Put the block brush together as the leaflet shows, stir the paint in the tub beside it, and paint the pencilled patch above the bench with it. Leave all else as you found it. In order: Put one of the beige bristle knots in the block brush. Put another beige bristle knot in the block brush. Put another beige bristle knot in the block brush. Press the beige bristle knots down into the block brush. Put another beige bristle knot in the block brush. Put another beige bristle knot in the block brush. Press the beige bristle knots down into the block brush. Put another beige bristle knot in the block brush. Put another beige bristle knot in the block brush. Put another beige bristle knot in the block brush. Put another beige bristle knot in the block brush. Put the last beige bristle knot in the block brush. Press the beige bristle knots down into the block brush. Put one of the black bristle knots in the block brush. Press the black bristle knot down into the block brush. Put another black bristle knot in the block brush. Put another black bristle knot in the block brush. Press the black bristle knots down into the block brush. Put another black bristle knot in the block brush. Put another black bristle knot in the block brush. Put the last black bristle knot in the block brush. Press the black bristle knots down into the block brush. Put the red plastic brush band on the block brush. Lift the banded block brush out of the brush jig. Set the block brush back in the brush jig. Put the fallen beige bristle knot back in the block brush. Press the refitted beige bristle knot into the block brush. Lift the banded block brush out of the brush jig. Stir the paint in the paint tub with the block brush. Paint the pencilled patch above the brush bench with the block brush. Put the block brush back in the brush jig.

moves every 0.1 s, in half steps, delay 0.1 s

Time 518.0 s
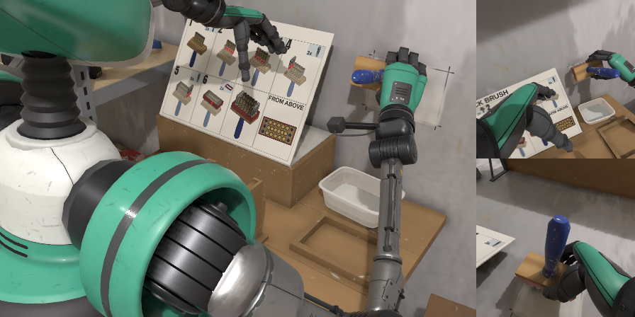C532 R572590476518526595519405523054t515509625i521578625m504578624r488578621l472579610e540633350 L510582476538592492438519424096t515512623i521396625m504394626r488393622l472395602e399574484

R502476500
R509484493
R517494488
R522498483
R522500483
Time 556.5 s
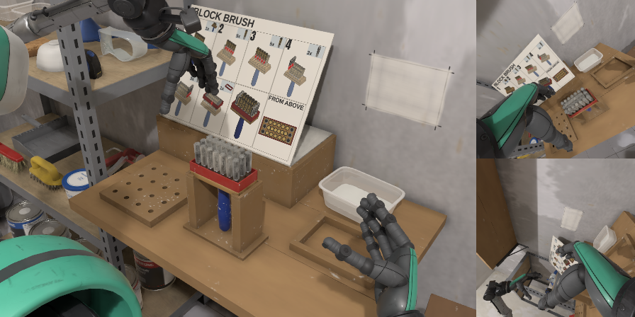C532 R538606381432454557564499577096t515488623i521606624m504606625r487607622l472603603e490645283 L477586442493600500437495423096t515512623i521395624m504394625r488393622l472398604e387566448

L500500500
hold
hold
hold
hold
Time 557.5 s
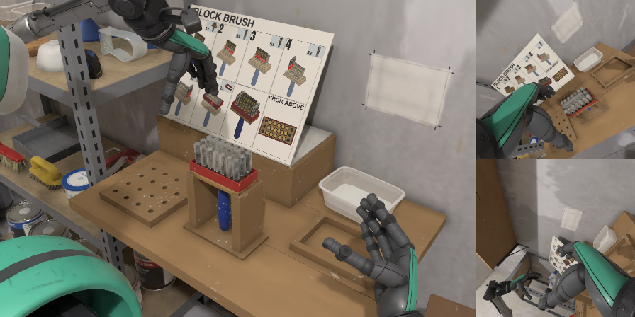C532 R538606381432454557564499577096t515488623i521606624m504606625r487607622l472603603e490645283 L477586442492600500437495423096t515512623i521395624m504394625r488393622l472398604e387566448

hold
hold
hold
hold
hold
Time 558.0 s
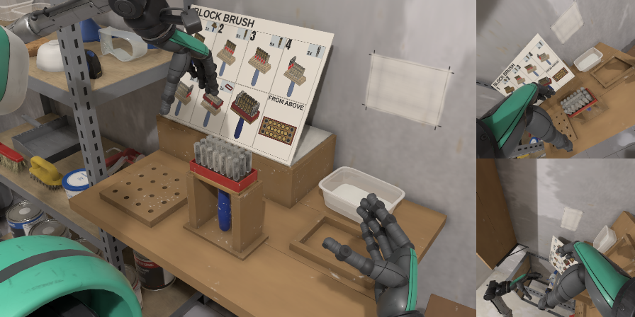C532 R538606381432454557564499577096t515488623i521606624m504606625r487607622l472603603e490645283 L477586442492600500437495423096t515512623i521395624m504394625r488393622l472398604e387566448

hold
hold
hold
hold
hold
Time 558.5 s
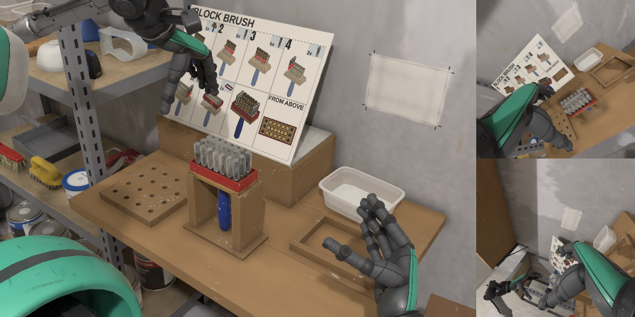C532 R538606381432454557564499577096t515488623i521606624m504606625r487607622l472603603e490645283 L477586442492600500437495423096t515512623i521395624m504394625r488393622l472398604e387566448

hold
hold
hold
hold
hold
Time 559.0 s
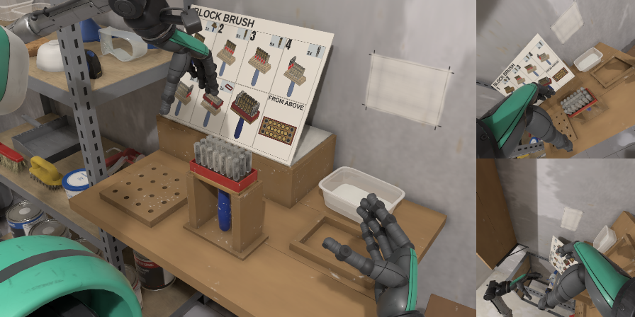C532 R538606381432454557564499577096t515488623i521606624m504606625r487607622l472603603e490645283 L477586442492600500437495423096t515512623i521395624m504394625r488393622l472398604e387566448

hold
hold
hold
hold
hold
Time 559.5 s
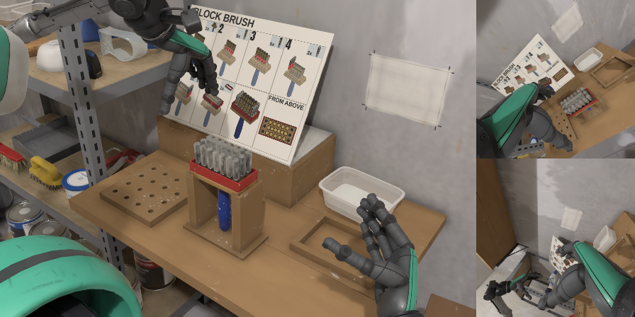C532 R538606381432454557564499577096t515488623i521606624m504606625r487607622l472603603e490645283 L477586442492600500437495423096t515512623i521395624m504394625r488393622l472398604e387566448

hold
hold
hold
hold
hold
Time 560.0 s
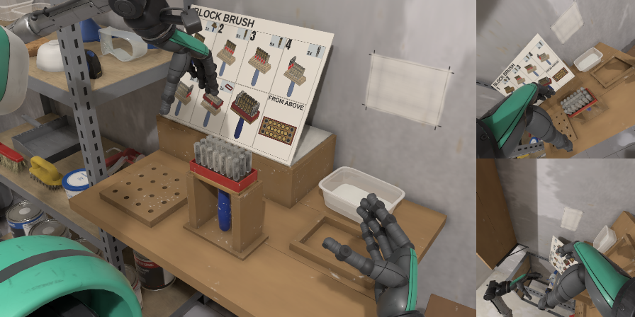C532 R538606381432454557564499577096t515488623i521606624m504606625r487607622l472603603e490645283 L477586442492600500437495423096t515512623i521395624m504394625r488393622l472398604e387566448

hold
hold
hold
hold
hold
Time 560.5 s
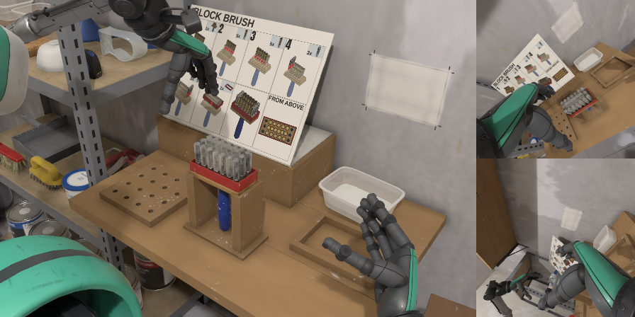C532 R538606381432454557564499577096t515488623i521606624m504606625r487607622l472603603e490645283 L477586442492600500437495423096t515512623i521395624m504394625r488393622l472398604e387566448

hold
hold
hold
hold
hold
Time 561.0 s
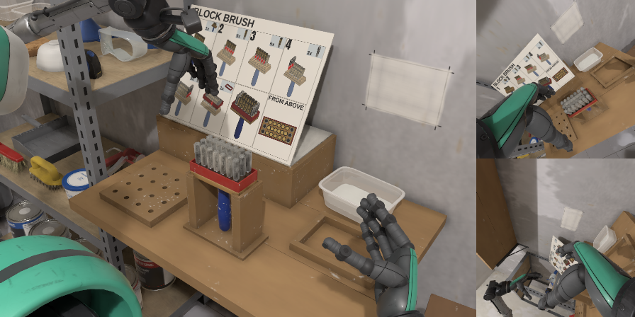C532 R538606381432454557564499577096t515488623i521606624m504606625r487607622l472603603e490645283 L477586442492600500437495423096t515512623i521395624m504394625r488393622l472398604e387566448

hold
hold
hold
hold
hold
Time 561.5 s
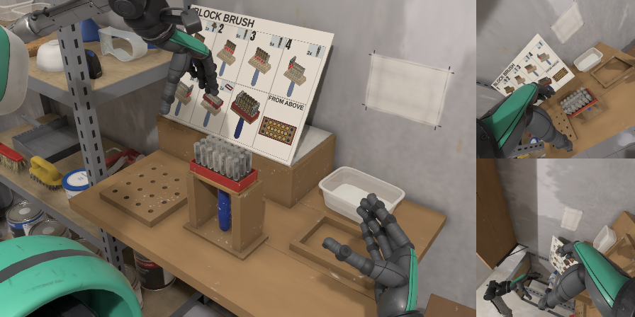C532 R538606381432454557564499577096t515488623i521606624m504606625r487607622l472603603e490645283 L477586442492600500437495423096t515512623i521395624m504394625r488393622l472398604e387566448

hold
hold
hold
hold
hold
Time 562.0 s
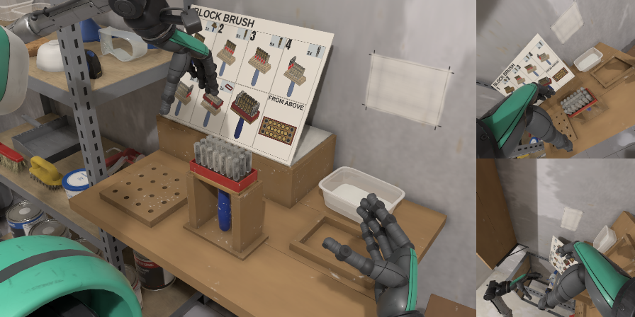C532 R538606381432454557564499577096t515488623i521606624m504606625r487607622l472603603e490645283 L477586442492600500437495423096t515512623i521395624m504394625r488393622l472398604e387566448

hold
hold
hold
hold
hold
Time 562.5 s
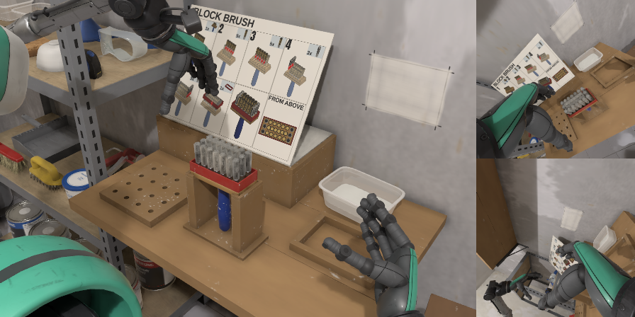C532 R538606381432454557564499577096t515488623i521606624m504606625r487607622l472603603e490645283 L477586442492600500437495423096t515512623i521395624m504394625r488393622l472398604e387566448

hold
hold
hold
hold
hold
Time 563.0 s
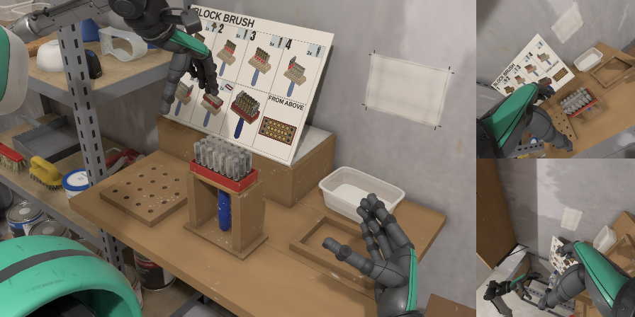C532 R538606381432454557564499577096t515488623i521606624m504606625r487607622l472603603e490645283 L477586442492600500437495423096t515512623i521395624m504394625r488393622l472398604e387566448

hold
hold
hold
hold
hold
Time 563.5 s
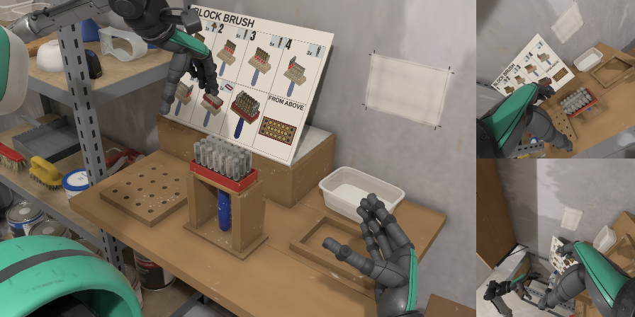C532 R538606381432454557564499577096t515488623i521606624m504606625r487607622l472603603e490645283 L477586442492600500437495423096t515512623i521395624m504394625r488393622l472398604e387566448

hold
hold
hold
hold
hold
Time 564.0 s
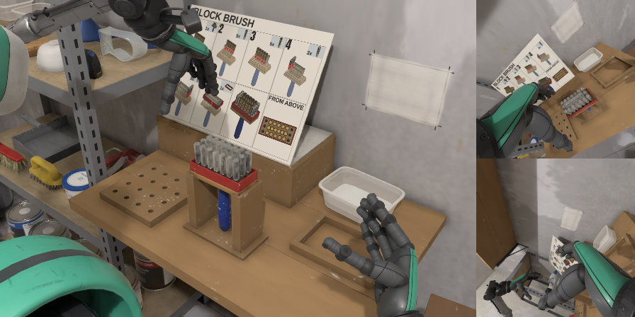C532 R538606381432454557564499577096t515488623i521606624m504606625r487607622l472603603e490645283 L477586442492600500437495423096t515512623i521395624m504394625r488393622l472398604e387566448

hold
hold
hold
hold
hold
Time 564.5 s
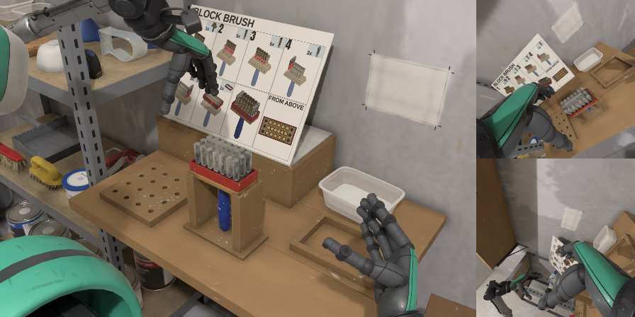C532 R538606381432454557564499577096t515488623i521606624m504606625r487607622l472603603e490645283 L477586442492600500437495423096t515512623i521395624m504394625r488393622l472398604e387566448

hold
hold
hold
hold
hold
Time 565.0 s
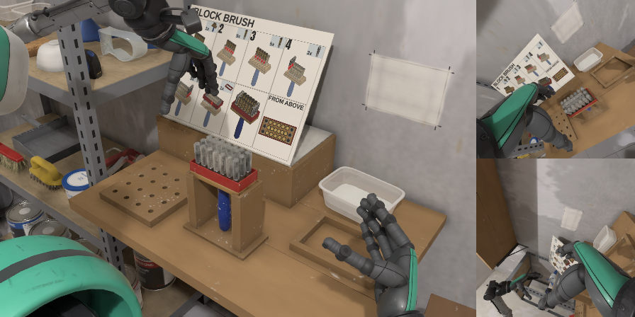C532 R538606381432454557564499577096t515488623i521606624m504606625r487607622l472603603e490645283 L477586442492600500437495423096t515512623i521395624m504394625r488393622l472398604e387566448

hold
hold
hold
hold
hold
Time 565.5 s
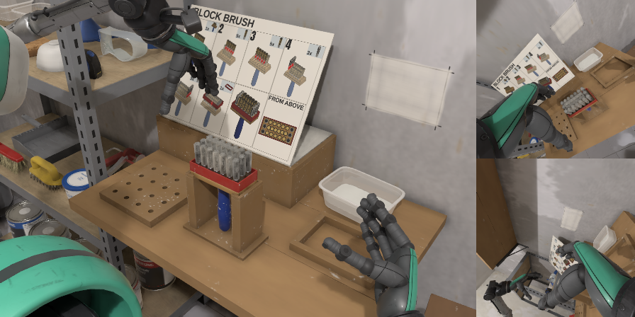C532 R538606381432454557564499577096t515488623i521606624m504606625r487607622l472603603e490645283 L477586442492600500437495423096t515512623i521395624m504394625r488393622l472398604e387566448

hold
hold
hold
hold
hold
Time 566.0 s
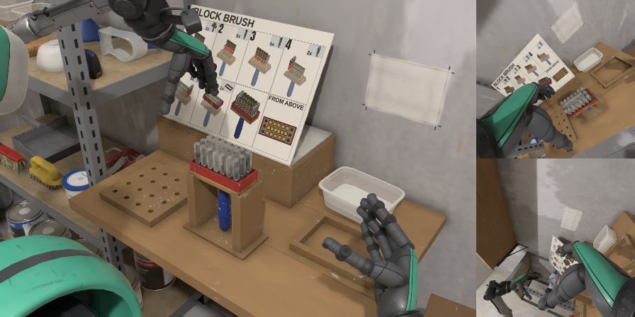C532 R538606381432454557564499577096t515488623i521606624m504606625r487607622l472603603e490645283 L477586442492600500437495423096t515512623i521395624m504394625r488393622l472398604e387566448

hold
hold
hold
hold
hold
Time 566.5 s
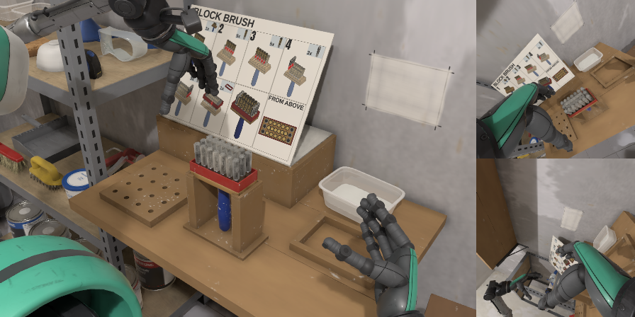C532 R538606381432454557564499577096t515488623i521606624m504606625r487607622l472603603e490645283 L477586442492600500437495423096t515512623i521395624m504394625r488393622l472398604e387566448

hold
hold
hold
hold
hold
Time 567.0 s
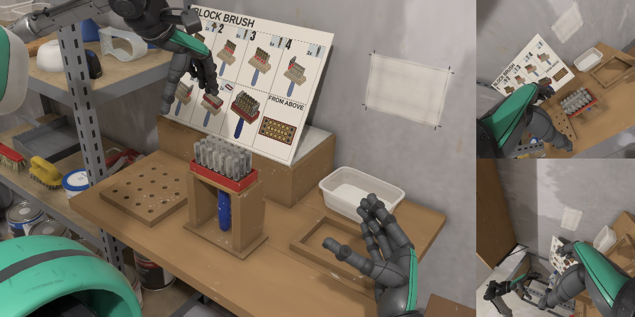C532 R538606381432454557564499577096t515488623i521606624m504606625r487607622l472603603e490645283 L477586442492600500437495423096t515512623i521395624m504394625r488393622l472398604e387566448

hold
hold
hold
hold
hold
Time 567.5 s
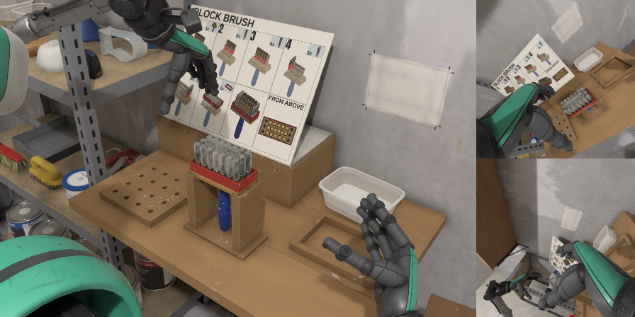C532 R538606381432454557564499577096t515488623i521606624m504606625r487607622l472603603e490645283 L477586442492600500437495423096t515512623i521395624m504394625r488393622l472398604e387566448

done
